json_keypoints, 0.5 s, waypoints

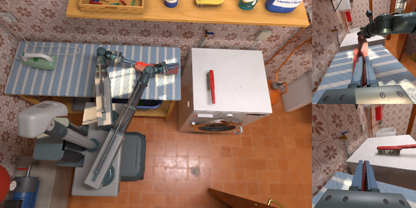R 512 596 150, 87 40 -27, 33 -90 -28, 8. L 198 602 149, 96 -10 -27, -11 -99 -5, 8. Camera 348 -144 1400, 1 33 -95, 100 3 2
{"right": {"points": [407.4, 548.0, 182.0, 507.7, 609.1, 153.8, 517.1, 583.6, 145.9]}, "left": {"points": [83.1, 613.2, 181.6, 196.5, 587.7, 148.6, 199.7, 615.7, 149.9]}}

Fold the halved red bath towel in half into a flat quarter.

{"right": {"points": [413.2, 629.3, 205.2, 506.0, 706.1, 199.8, 519.2, 685.6, 193.2]}, "left": {"points": [77.4, 701.2, 204.9, 196.9, 689.1, 193.8, 197.2, 714.2, 200.0]}}
